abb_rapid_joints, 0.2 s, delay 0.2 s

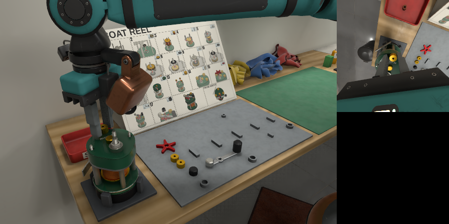R joints -21 23 70 0 86 -148, 835 294 136, 0 0 -100, -19 -98 0, 26. Camera 579 667 409, 26 -83 -49, -96 -29 -2
MoveAbsJ [-20.8,22.9,70.2,-0.1,86.5,-148.5], vmax, fine, tool0;
g_MoveTo 25.6;

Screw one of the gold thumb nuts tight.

MoveAbsJ [-20.8,22.9,70.1,-0.2,86.6,-148.7], vmax, fine, tool0;
g_MoveTo 14.6;
